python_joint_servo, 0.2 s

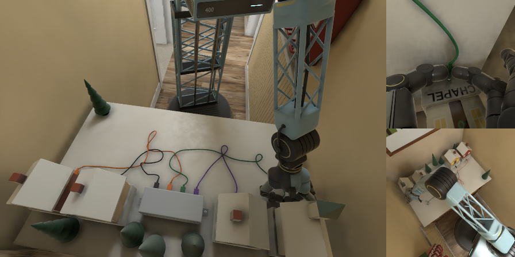R joints 10 64 13 90 -18 6 -55, 876 30 26, 37 13 -92, 34 90 27, 4, tips 0 -15 158, 30 93 176, 0 11 161, -30 95 177. Torso joints 658. Base. Camera 923 -321 676, -52 15 -84, 24 97 2
arm.servo_j([0.175, 1.110, 0.233, 1.573, -0.322, 0.104, -0.958])
arm.gripper.move(0.004)
arm.move_thumb(0.000, -0.015, 0.158)
arm.move_index(0.030, 0.093, 0.176)
arm.move_middle(0.000, 0.011, 0.161)
arm.move_ring(-0.030, 0.095, 0.177)
torso.move(0.658)
base.move(0.000, 0.000, 0.000)

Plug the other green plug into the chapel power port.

arm.servo_j([0.175, 1.112, 0.233, 1.569, -0.323, 0.105, -0.958])
arm.gripper.move(0.000)
arm.move_thumb(0.000, -0.010, 0.154)
arm.move_middle(0.000, 0.002, 0.155)
